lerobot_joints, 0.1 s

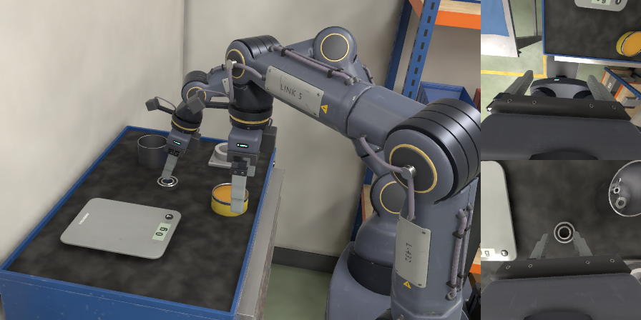R joints 9 33 12 80 -30 54 8, 593 -262 56, 28 2 -96, 8 -100 0, 48. L joints -43 16 -4 85 -14 92 40, 367 52 235, 0 0 -100, 0 -100 0, 110. Torso joints 531. Camera 277 788 696, 12 -87 -48, -98 -17 7
{"right_j1.pos": 8.8, "right_j2.pos": 32.9, "right_j3.pos": 11.7, "right_j4.pos": 80.4, "right_j5.pos": -30.4, "right_j6.pos": 54.0, "right_j7.pos": 8.1, "right_grip.pos": 44, "left_j1.pos": -42.8, "left_j2.pos": 15.7, "left_j3.pos": -3.5, "left_j4.pos": 85.3, "left_j5.pos": -14.5, "left_j6.pos": 91.9, "left_j7.pos": 40.4, "left_grip.pos": 100, "t1.pos": 530.5}

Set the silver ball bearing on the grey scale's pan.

{"right_j1.pos": 10.0, "right_j2.pos": 32.3, "right_j3.pos": 11.5, "right_j4.pos": 81.7, "right_j5.pos": -30.2, "right_j6.pos": 52.9, "right_j7.pos": 7.2, "right_grip.pos": 69, "left_j1.pos": -42.7, "left_j2.pos": 15.7, "left_j3.pos": -3.5, "left_j4.pos": 85.3, "left_j5.pos": -14.5, "left_j6.pos": 91.9, "left_j7.pos": 40.4, "left_grip.pos": 100, "t1.pos": 530.5}
